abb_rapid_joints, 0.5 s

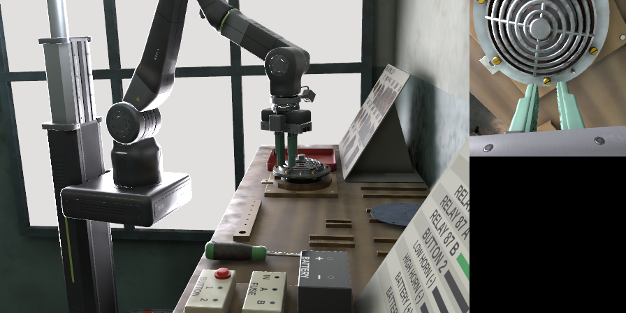R joints 5 35 85 0 60 -78, 545 -112 81, 0 0 -100, 95 -30 0, 19. Torso joints 424. Base. Camera 893 -1253 378, -38 90 -23, 93 38 -4
MoveAbsJ [5.4,34.7,84.9,-0.2,60.2,-77.6], vmax, fine, tool0;
g_MoveTo 19.4;
Set_torso [423.8];
Set_base [0.0,0.0,0.0];

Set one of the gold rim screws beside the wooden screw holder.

MoveAbsJ [5.5,36.1,85.9,-0.1,58.0,-78.2], vmax, fine, tool0;
g_MoveTo 0.4;
Set_base [0.1,-0.1,0.0];
